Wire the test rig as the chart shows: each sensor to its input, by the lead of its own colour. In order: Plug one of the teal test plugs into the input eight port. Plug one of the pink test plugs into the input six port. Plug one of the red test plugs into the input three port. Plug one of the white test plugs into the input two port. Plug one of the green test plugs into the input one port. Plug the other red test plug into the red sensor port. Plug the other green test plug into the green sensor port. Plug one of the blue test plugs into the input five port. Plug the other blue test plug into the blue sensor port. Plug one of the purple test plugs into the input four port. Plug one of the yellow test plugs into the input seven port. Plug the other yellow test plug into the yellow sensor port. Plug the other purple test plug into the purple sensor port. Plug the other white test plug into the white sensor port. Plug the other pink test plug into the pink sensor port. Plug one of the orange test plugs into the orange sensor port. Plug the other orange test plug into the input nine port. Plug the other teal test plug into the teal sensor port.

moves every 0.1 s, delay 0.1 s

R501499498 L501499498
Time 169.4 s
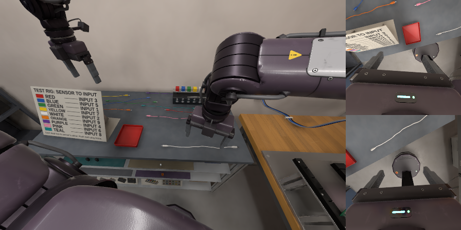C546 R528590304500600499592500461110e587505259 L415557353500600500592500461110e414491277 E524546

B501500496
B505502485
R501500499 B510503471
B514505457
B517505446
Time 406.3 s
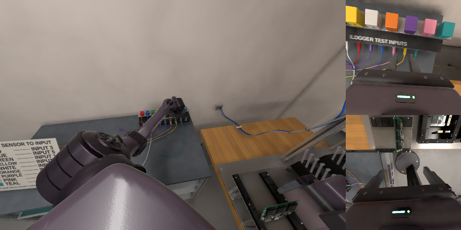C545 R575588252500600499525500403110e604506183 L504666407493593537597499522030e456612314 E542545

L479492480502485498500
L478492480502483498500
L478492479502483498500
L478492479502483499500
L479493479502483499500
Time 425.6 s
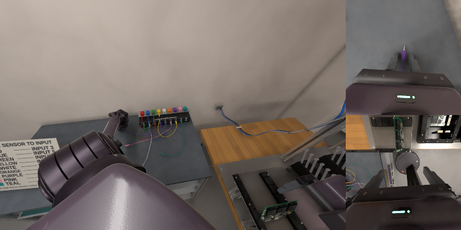C545 R575588252500600499525500403110e605507183 L392691395465593514538500592030e427608305 E542545

hold
hold
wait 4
L500498498
hold
hold
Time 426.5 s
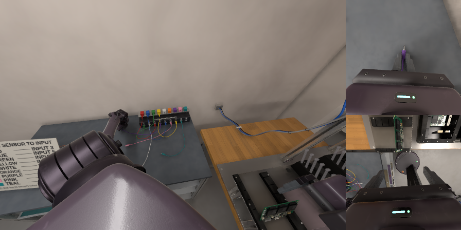C545 R575588252500600499525500403110e605507183 L392691395465593514538500592010e427608305 E542545

hold
L499495499502500501500
L499489499503500503500
L499479498504500506500
L501470498504501507500
L510465492502504505500e489504479
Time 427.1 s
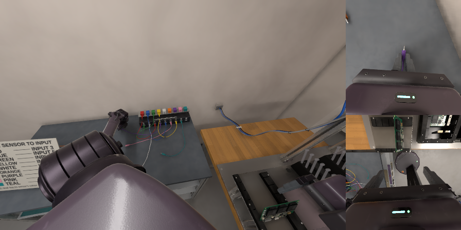C545 R575588252500600499525500403110e605507183 L392684395460590519539498592010e424610298 E542545

L520463485500506502500e494507476
L526462481498507500500
L528463480497508499500
L529464481496509499500
L531466482496509499500
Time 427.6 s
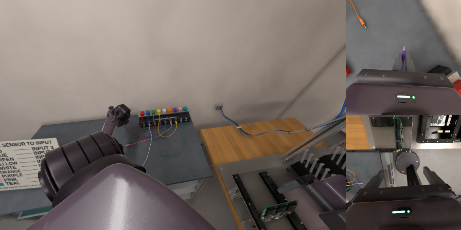C545 R575588252500600499525500403110e605507184 L403666388460589523549500587010e424615287 E542545

L535470484497509499500
L539474485498511499500
L544479489499512498500
L548483494499513497500
L550489499500513497500
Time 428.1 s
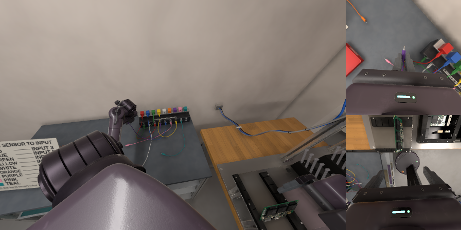C545 R575588253500600499525500403110e604507184 L425650380468591527567502574010e443624282 E542545

L550495503502513497500
L550499504503514497500
L549501503503514496500
L549500503503513496500
L550500504502513496500
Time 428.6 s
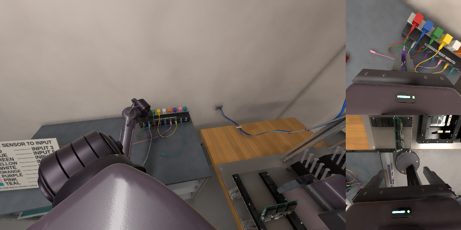C545 R575588252500600499525500403110e604507184 L450648382479591536582496557010e448625281 E542545

L551501506502513497500
L549503508502512498500
L547505512503511500500
L546506516503510501500e487490531
L544509518504509502500e486485537
